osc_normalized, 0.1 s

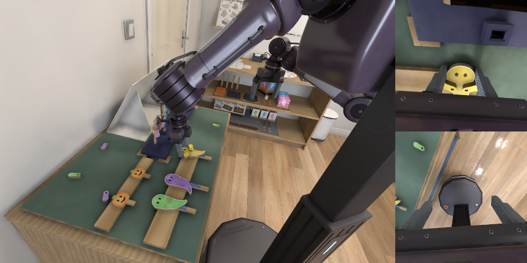R 374 -36 1039, 0 0 -100, 0 -100 0, 110. L 322 339 825, -12 -18 -98, 83 -56 0, 51. Base. Camera -296 553 1383, 75 -33 -57, -33 -94 11

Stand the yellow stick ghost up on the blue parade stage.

[0.000, 0.000, 0.000, 0.000, 0.000, 0.000, -1.00, 0.000, 0.001, 0.015, 0.000, 0.000, 0.000, 0.25, 0.000, 0.000, 0.000]
